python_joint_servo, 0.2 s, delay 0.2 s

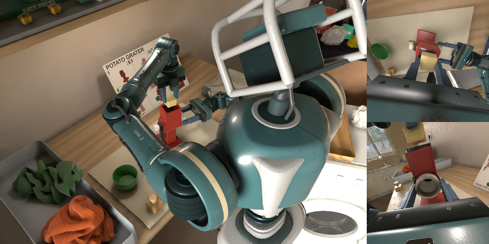R joints 32 43 -55 77 -25 55 -110, 480 -108 957, 16 99 -1, 99 -16 -2, 58. L joints 85 -1 -75 68 79 -102 58, 489 -61 1086, 0 0 -100, -17 -99 0, 39. Torso joints 483. Base. Camera -185 440 1753, 55 -47 -69, -65 -76 0
right.servo_j([0.559, 0.742, -0.955, 1.339, -0.436, 0.968, -1.920])
right.gripper.move(0.058)
left.servo_j([1.479, -0.020, -1.307, 1.191, 1.385, -1.782, 1.006])
left.gripper.move(0.039)
torso.move(0.483)
base.move(0.000, 0.000, 0.000)

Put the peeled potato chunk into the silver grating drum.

right.servo_j([0.558, 0.740, -0.954, 1.340, -0.437, 0.966, -1.923])
right.gripper.move(0.045)
left.servo_j([1.468, -0.011, -1.309, 1.203, 1.379, -1.773, 1.010])
left.gripper.move(0.026)
